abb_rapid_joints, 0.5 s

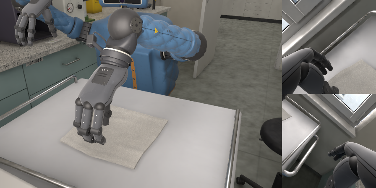R joints 143 30 -81 100 90 -99 70, 556 -101 1065, 0 0 -100, 100 0 0, 96, tips 17 -13 122, 29 106 124, 6 107 125, -18 107 121. L joints 128 29 -89 48 84 -77 21, 788 295 977, -4 0 -100, -100 -2 4, 41, tips 17 -18 124, 26 -75 125, 6 -76 124, -15 -76 121. Torso joints 135. Camera 1128 570 1282, -79 -40 -46, -46 89 2
T_ROB_R: MoveAbsJ [143.5,29.6,-80.9,99.9,90.3,-98.5,70.1], vmax, fine, tool0;
T_ROB_R: g_MoveTo 96.0;
T_ROB_R: Set_thumb [16.8,-12.7,121.9];
T_ROB_R: Set_index [29.1,105.9,123.5];
T_ROB_R: Set_middle [5.6,107.0,124.6];
T_ROB_R: Set_ring [-18.0,106.8,121.1];
T_ROB_L: MoveAbsJ [127.9,28.8,-89.4,48.1,83.8,-76.5,20.9], vmax, fine, tool0;
T_ROB_L: g_MoveTo 40.8;
T_ROB_L: Set_thumb [17.1,-18.2,123.9];
T_ROB_L: Set_index [26.1,-75.3,125.0];
T_ROB_L: Set_middle [5.6,-75.7,124.5];
T_ROB_L: Set_ring [-15.2,-76.3,121.1];
Set_torso [134.8];

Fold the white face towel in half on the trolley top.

T_ROB_R: MoveAbsJ [143.5,29.7,-80.9,100.1,90.3,-98.6,70.2], vmax, fine, tool0;
T_ROB_L: MoveAbsJ [126.0,27.2,-89.2,44.8,83.5,-74.8,19.2], vmax, fine, tool0;
T_ROB_L: g_MoveTo 41.1;
T_ROB_L: Set_thumb [17.1,-17.8,123.9];
T_ROB_L: Set_index [25.8,-75.5,125.0];
T_ROB_L: Set_middle [5.6,-75.6,125.2];
T_ROB_L: Set_ring [-15.6,-76.4,121.1];
